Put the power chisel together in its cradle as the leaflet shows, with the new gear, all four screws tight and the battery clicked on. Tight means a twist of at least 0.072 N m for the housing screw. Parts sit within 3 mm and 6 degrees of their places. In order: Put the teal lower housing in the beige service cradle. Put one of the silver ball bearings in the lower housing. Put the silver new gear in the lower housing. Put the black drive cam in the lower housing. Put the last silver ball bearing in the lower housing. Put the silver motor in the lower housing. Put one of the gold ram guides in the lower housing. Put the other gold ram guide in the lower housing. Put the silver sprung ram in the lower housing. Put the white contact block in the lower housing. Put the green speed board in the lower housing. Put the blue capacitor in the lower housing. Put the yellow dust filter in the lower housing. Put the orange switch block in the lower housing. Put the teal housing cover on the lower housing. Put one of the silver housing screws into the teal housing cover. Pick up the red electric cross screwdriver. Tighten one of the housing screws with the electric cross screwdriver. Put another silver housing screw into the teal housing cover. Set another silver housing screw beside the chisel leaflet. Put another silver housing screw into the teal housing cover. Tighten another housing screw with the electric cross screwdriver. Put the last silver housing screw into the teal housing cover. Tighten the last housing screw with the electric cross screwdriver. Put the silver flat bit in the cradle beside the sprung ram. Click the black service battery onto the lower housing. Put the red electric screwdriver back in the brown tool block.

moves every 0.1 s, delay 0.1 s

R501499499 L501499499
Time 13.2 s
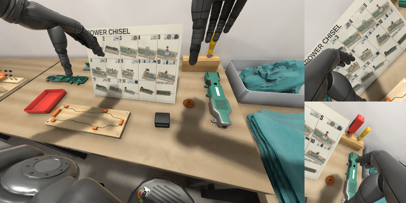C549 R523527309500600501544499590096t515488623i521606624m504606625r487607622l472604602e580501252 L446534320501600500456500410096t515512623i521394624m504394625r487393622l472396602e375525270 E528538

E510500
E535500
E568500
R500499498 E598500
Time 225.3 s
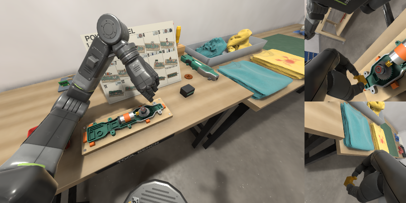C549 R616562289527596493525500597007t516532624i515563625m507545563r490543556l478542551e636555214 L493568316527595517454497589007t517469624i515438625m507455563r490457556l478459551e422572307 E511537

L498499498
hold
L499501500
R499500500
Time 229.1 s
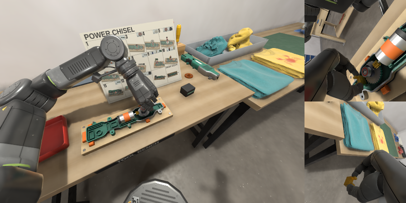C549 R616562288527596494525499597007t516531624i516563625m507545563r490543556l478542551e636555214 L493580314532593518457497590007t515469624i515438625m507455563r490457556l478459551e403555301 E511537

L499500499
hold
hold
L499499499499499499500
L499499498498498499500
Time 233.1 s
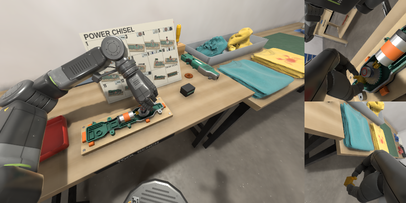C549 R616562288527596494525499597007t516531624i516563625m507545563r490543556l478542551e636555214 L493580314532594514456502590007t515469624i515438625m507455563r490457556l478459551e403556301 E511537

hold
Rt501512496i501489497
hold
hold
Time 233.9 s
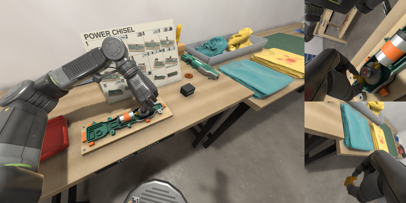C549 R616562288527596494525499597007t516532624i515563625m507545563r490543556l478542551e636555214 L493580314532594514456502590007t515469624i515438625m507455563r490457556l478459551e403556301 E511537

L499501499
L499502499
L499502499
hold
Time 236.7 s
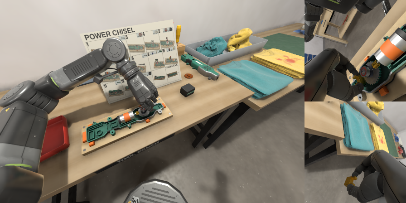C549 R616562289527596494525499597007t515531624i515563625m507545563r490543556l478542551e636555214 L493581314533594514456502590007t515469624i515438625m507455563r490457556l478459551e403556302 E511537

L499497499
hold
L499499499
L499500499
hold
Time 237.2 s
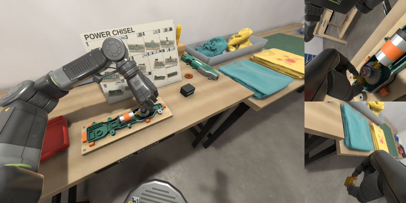C549 R616562289527596494525499597007t515531624i515563625m507545563r490543556l478542551e636555214 L493581314533594514456502590007t515469624i515438625m507455563r490457556l478459551e403556302 E511537

hold
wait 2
L500500499
hold
hold
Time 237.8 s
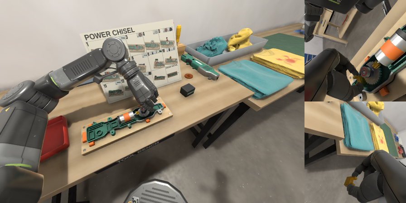C549 R616562289527596494525499597007t515531624i515563625m507545563r490543556l478542551e636555214 L493581314533594514456502590007t515469624i515438625m507455563r490457556l478459551e403556302 E511537

L499500500
L499501500
hold
L500501500
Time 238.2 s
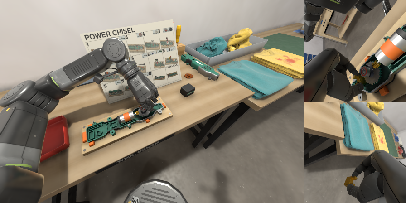C549 R616562289527596494525499597007t515531624i515563625m507545563r490543556l478542551e636555214 L493581314533594514456502590007t515469624i515438625m507455563r490457556l478459551e403556302 E511537

L500502500
L500503499
hold
hold
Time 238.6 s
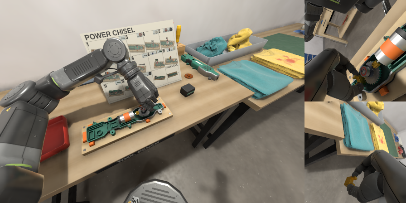C549 R616562289527596494525499597007t515531624i515563625m507545563r490543556l478542551e636555214 L494581315533593514456502590008t515469624i515439625m507455563r490457556l478459551e403557302 E511537

L499501500498500500500
L499500501497500499500
L499500501497500499500
L498500501497500499500
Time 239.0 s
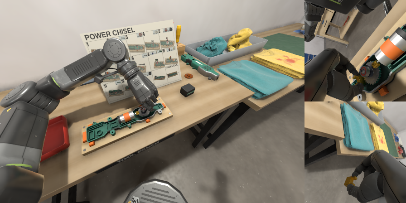C549 R616563289527596494525499597007t515531624i515563625m507545563r490543556l478542551e636555214 L493581315534594511456505590008t515469624i515438625m507455563r490457556l478459551e403557302 E511537

hold
L499500500
L500499499502500500500
hold
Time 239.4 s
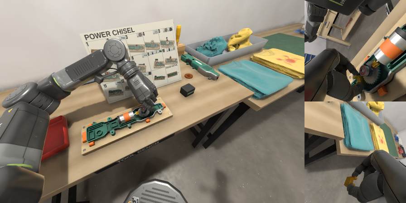C549 R616562289527596494525499597007t515531624i515563625m507545563r490543556l478542551e636555214 L493582315534594509456508589007t515469624i515438625m507455563r490457556l478459551e403558302 E511537

L499499498503500501500
L499500498503500502500
L500501498504500502500
L500501498503500501500
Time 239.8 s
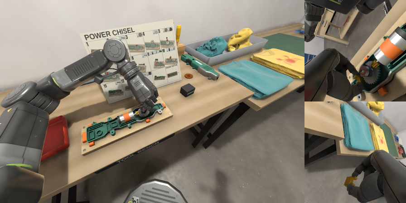C549 R616562289527596494525499597007t515531624i515563625m507545563r490543556l478542551e636555214 L493582315532594513456503590007t515469624i515438625m507455563r490457556l478459551e403557302 E511537

hold
L499499499501500500500
hold
hold
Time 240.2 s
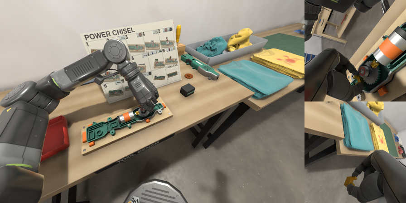C549 R616562289527596494525499597007t515531624i515563625m507545563r490543556l478542551e636555214 L494582314531594515456500590007t515469624i515438625m507455563r490457556l478459551e403557302 E511537

L499500500
L499501500
L499502499
L499502499e499498500
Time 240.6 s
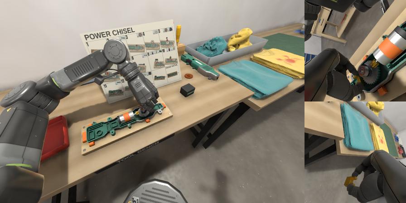C549 R616562289527596494525499597007t515531624i515563625m507545563r490543556l478542551e636555214 L494583315532594515456500590007t515469624i515438625m507455563r490457556l478459551e403557302 E511537

hold
L499502499
L499502500
L499502500
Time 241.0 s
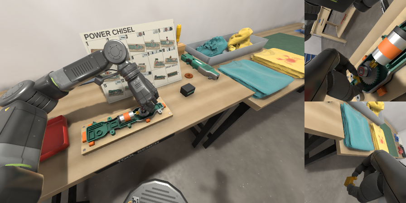C549 R616562289527596494525499597007t515531624i515563625m507545563r490543556l478542551e636555214 L493583314532594515456500590007t515469624i515438625m507455563r490457556l478459551e403556301 E511537

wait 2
Lt501494499i501506499
Lt500501500i500501500
Li500499500
Lt500502500i500499500
R499498499 Lt500502500i500498500
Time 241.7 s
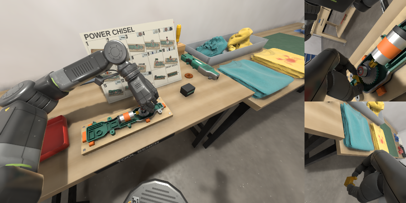C549 R616562289527596494525499597007t515531624i515563625m507545563r490543556l478542551e636555214 L493583314532594515456500590010t514471624i515436625m507455563r490457556l478459551e403556301 E511537

Lt500502500i500498500
Lt500505500i500495500m500501504r500502503l500501503
Lm500501506r500503504
Lm500500506r500502507l501502506
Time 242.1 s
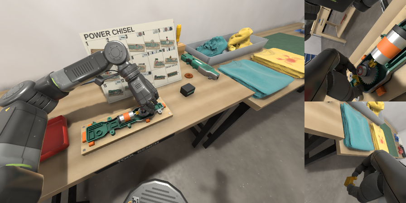C549 R616562288527596494525499597007t515531624i515563625m507545563r490543556l478542551e636555214 L493583314532594515456500590014t514473624i515432625m507456565r490458558l478459552e403556301 E511537

Lt501504501i500497500m500500506l500501503
Lt501504501m500500505r500500504
Lt501505501m500501503l500500502
Li499498500m500500502r500500502
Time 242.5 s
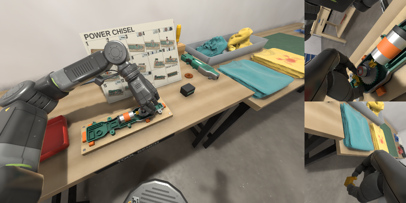C549 R616562289527596494525499597007t515531624i515563625m507545563r490543556l478542551e636555214 L493583314532594515456500590016t515475624i516430625m507457573r490460564l478461557e403556301 E511537

Li499498500
Lt500505501l500500502
Lt500506501r500500501
Li499498501
L500494500l501500501
L501481500t500506501
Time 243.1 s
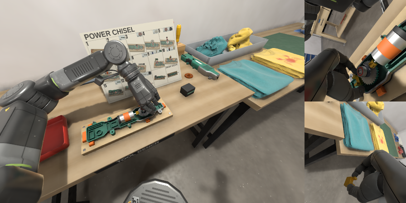C549 R616562289527596494525499597007t515532624i515562625m507545563r490543556l478542551e636555214 L493583314531594515456500590017t515476624i515430625m507457574r490460566l478461559e403556302 E511537

L496470498499497500500t500504500i500499500
L486465494498491501500t500498500i501501500
L475472492497486502500t500496499e476485485
L471483492497483502500
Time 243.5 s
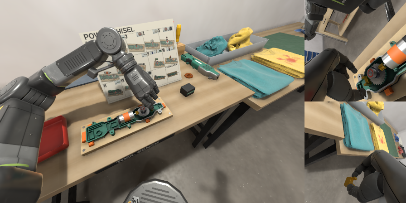C549 R616562288527596494525499597007t515532624i515562625m507545563r490543556l478542551e636555213 L490572313529594516448501586022t515480625i515429626m507457574r490460566l479461560e398550299 E511537

L476492494497486501500
L488497497498493500500
L497499499499498500500
hold
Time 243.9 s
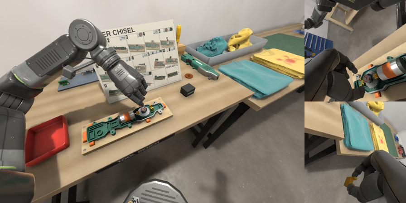C549 R616562289527596494525499597007t515532624i515562625m507545563r490543556l478542551e636555214 L483569311525595517436503577019t515477624i515429626m507457574r490460566l479461560e393550294 E511537

hold
L486496497499492501500t500502500i500498499
L474493495497485502500
L469492493496481502500i500499500
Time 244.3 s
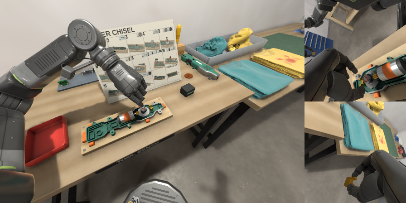C549 R616562289527596494525499597007t515532624i515562625m507545563r490543556l478542551e636555213 L479568311523596518430504571020t515478624i515429625m507456574r490460566l479461560e387549290 E511537

R496498500 L470493493496480502500
R486500503500497500500 L470494493496480502500
R473501508500494500500 L469493493496481503500
R459501511500492499500e497501533 L469493492496481503500
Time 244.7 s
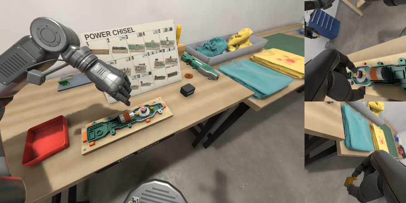C549 R611563290527596495521499598007t515532624i515562625m507545563r490543556l478542551e635557219 L465565308514598517411505546021t515479624i515428626m507456574r490460566l479461560e377549278 E511537

R449500514500490499500e495492537 L468494492496481502500
R446498515500489500500t502511497e493486539 L468494492496481502500
R446497516500488501500e490482539 L468492492496481502500
R447499516500489501500e488479538 L470492493495481503500
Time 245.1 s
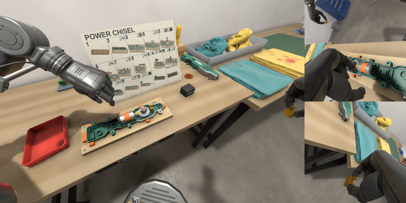C549 R593562296528596498509499600007t516532624i515562625m507545563r490543556l478542551e633552235 L453563305508599515403504523021t515479624i515428626m507456574r490460566l479461560e370548265 E511537

R445498515500489500500e485474537 L471491495496481503500
R443500514500489500500e481475539 L471492496496480502500
R443500513500489501500e479475537 L472493498497481501500
R445502512500489501500 L473497504497481501500
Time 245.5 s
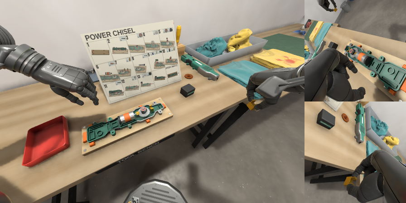C548 R570563303528596502493500600007t516532624i515562625m507545563r490543556l478542551e625542251 L441561303501600510400502495021t515479624i515428626m507456574r490460566l479461560e366549254 E511537

R446501513500488500500 L474497512498480500500
R448502515500489501500 L476498516499480500500
R449505516501489501500 L478499517499481500500
R449507515501490501500 L478499518499481499500
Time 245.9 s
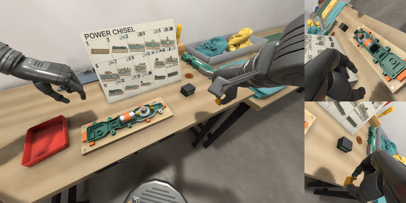C549 R544564309527596507475500597007t516532624i515562625m507545563r490543556l478542551e612538267 L429560308499600507407501464021t515479624i515428626m507456574r490460566l479461560e365550247 E511537

R449508514501491500500 L478498518499480499500
R451510513500493500500 L477498517499480500500
R452512513500493501500 L477497517500480500500
R451514512501493501500 L477497516500480499500
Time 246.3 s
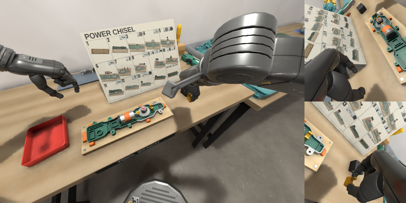C549 R526568314527596509465500594007t516532624i515562625m507545563r490543556l478542551e596538279 L420560315499600504419501442021t515479624i515428626m507456574r490460566l479461560e364550245 E511537

R450513511501493501500 L477497516499480499500
R458510508501495500500 L477499515499481500500
R472506505500497500500 L479500515500481500500
R487502502500498501500 L480499516500480500500
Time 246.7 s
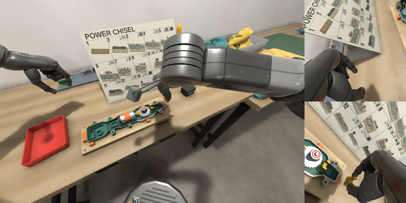C549 R507573319526596512458500591007t516532624i515562625m507545563r490543556l478542551e582539286 L411559321499600503439501421021t515479624i515428626m507456574r490460566l479461560e364550244 E511537

L480498517499480499500
L479498518499480499500
L478498519500480500500
L477498519500480500500
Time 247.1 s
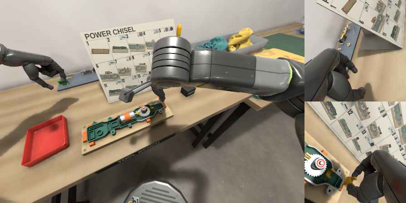C549 R505574319525596512456500590007t516532624i515562625m507545563r490543556l478542551e582539287 L401559329500600501464501407021t515479624i515428626m507456574r490460566l479461560e365550246 E511537

L479499521499480500500
L484503531499481500500
Rt500511497 L490507542500481500500
L492508549501481500500e512496536
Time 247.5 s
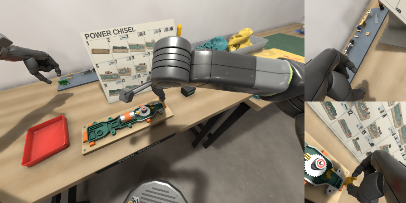C549 R505574319525596512456500590007t516532624i515562625m507545563r490543556l478542551e582539287 L393560341501600500492500400021t515479624i515428626m507456574r490460566l479461560e367550256 E511537

L492507551501481501500
L491507552501480501500
L492511553500480501500e523497542
L492511555501481501500
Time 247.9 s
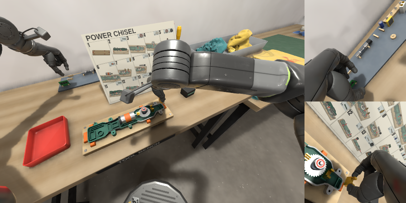C548 R505575320525596512456500590007t516532624i515562625m507545563r490543556l478542551e582540287 L389565363501600500520499402021t515479624i515428626m507456574r490460566l479461560e375549273 E511537

L492509554501482501500
L495506540501485501500
L498505525501490501500
L499501511501495501500
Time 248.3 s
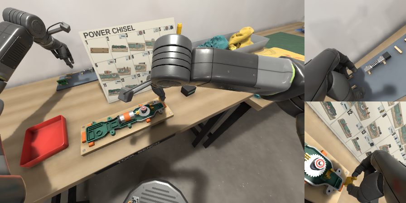C549 R504573318525596512456500590007t516532624i515562625m507545563r490543556l478542551e581539286 L386568381501600499542499409021t515479624i515428626m507456574r490460566l479461560e386546286 E511537

hold
hold
hold
hold
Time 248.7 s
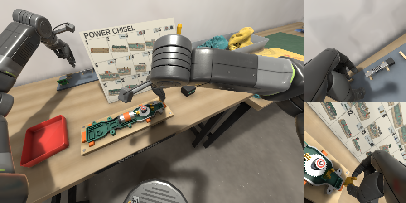C549 R504573319525596512456500590007t516532624i515562625m507545563r490543556l478542551e581539286 L385569383500600500545500410021t515479624i515428626m507456574r490460566l479461560e387545287 E511537

hold
R502498499 L502498499
R503497499
R503496499 L503497499
hold
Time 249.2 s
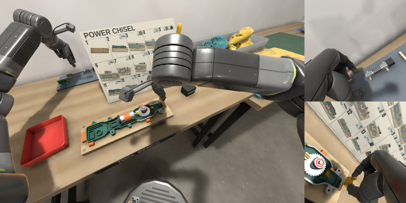C549 R505572319525596512456500590007t516532624i515562625m507545563r490543556l478542551e582538286 L386568383500600500545500410021t515479624i515428626m507456574r490460566l479461560e387545287 E511537

hold
hold
R500502498500500499500
R500505498499500497500
R499507498499501496500
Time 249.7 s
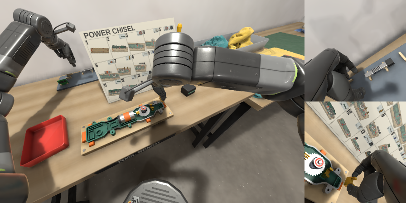C549 R505573318526596512456500590007t516532624i515562625m507545563r490543556l478542551e581538286 L386568383500600500544500410021t515479624i515428626m507456574r490460566l479461560e387545287 E511537

R499508498498501495500
R498509498498501495500
R497509498498500496500
R499508498
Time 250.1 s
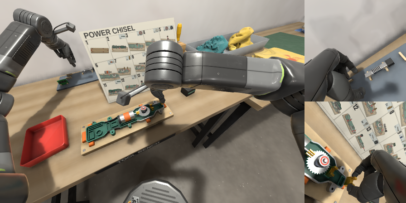C549 R504577318533594509458507590007t516532624i515562625m507545563r490543556l478542551e577538287 L386568383500600500544500410021t515479624i515428626m507456574r490460566l479461560e387545287 E511537

R500505498
hold
hold
hold
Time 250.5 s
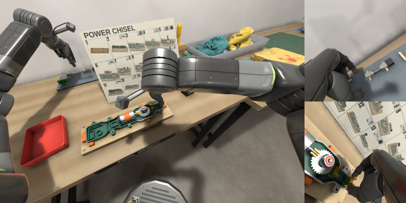C549 R504579318533594508458507590007t516532624i515562625m507545563r490543556l478542551e577539288 L386568383500600500544500410021t515479624i515428626m507456574r490460566l479461560e387545287 E511537

R501499499
hold
R502500499
R502500499
R502501499
R501501499
R501501499
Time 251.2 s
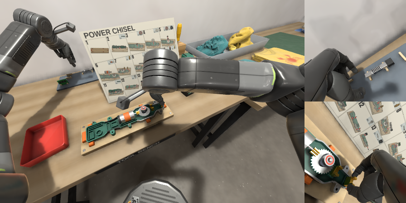C549 R505580318533594508457507590007t516532624i515562625m507545563r490543556l478542551e578540287 L386568383500600500544500410021t515479624i515428626m507456574r490460566l479461560e387545287 E511537

hold
hold
R501499499
hold
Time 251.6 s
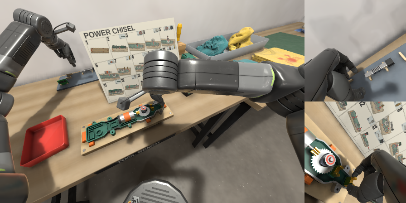C549 R505580318533594508457507590007t516532624i515562625m507545563r490543556l478542551e578540287 L386568383500600500544500410021t515479624i515428626m507456574r490460566l479461560e387545287 E511537

hold
R501500499
hold
R501500499
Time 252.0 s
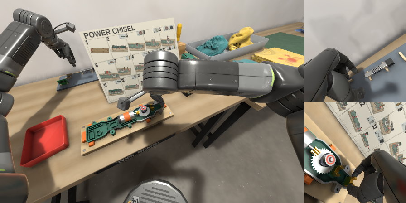C549 R505580318533594508457507590007t515532624i515562625m507545563r490543556l478542551e578540287 L386568383500600500544500410021t515479624i515428626m507456574r490460566l479461560e387545287 E511537

hold
R501500500
hold
R500500500501500500500
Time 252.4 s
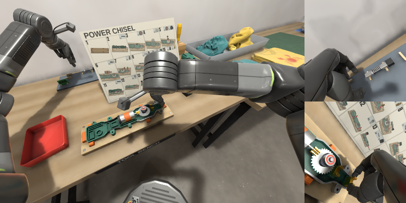C549 R505581318533594508458507590007t515532624i515562625m507545563r490543556l478542551e578540288 L386568383500600500544500410021t515479624i515428626m507456574r490460566l479461560e387545287 E511537

R500500499502500501500
R501500498503500501500
R502499497504500501500
R502499497504500501500
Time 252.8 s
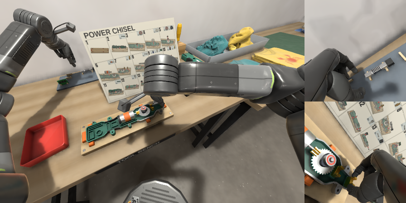C549 R505581318532594512457503590007t515531624i515562625m507545563r490543556l478542551e578540287 L386568383500600500544500410021t515479624i515428626m507456574r490460566l479461560e387545287 E511537

R501499497504500501500
hold
hold
hold
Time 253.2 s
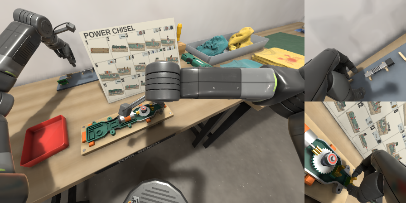C549 R505581318532594515457500590007t515531624i515562625m507545563r490543556l478542551e579541287 L386568383500600500544500410021t515479624i515428626m507456574r490460566l479461560e387545287 E511537

R501500499
R500502499
R500503499
R500502499
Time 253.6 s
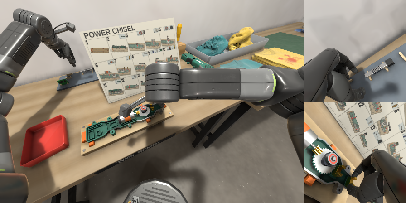C549 R504582318532594515457500590007t515531624i515562625m507545563r490543556l478542551e579541287 L386568383500600500544500410021t515479624i515428626m507456574r490460566l479461560e387545287 E511537

R501501499
hold
R501501499
hold
